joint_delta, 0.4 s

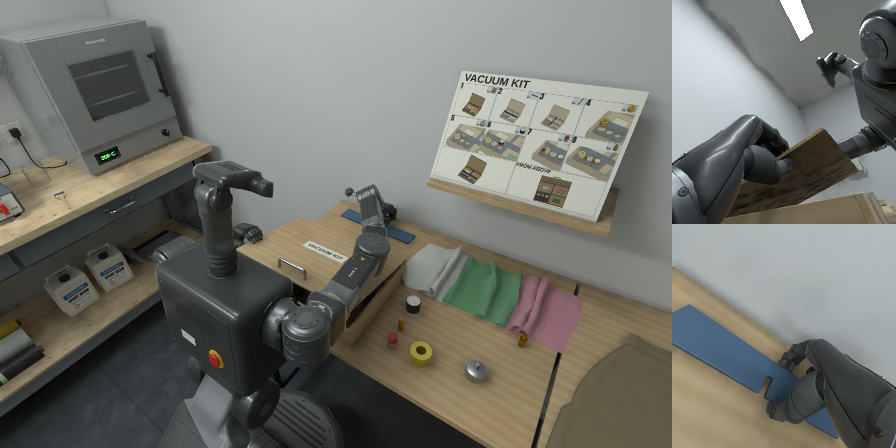R joints 92 -4 -80 32 51 -61 46, 741 -4 15, 0 1 -100, 100 -5 0, 56, tips 15 10 125, 24 81 126, 6 82 125, -10 40 66, -21 39 59. L joints 3 11 30 112 142 -90 -50, 305 226 130, 1 -100 0, -20 0 -98, 0, tips 15 -40 124, 20 -55 124, 3 -56 124, -12 -55 122, -28 -55 109. Torso joints 186. Base. Camera -268 -577 903, 63 49 -60, 58 -81 -6

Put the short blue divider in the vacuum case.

R499501500502500500501480t502528495i499485498m500485497r500500497l500500497 L499499499502499503502499t504471486i500514494m500505498r501505498l500502499 B500500500
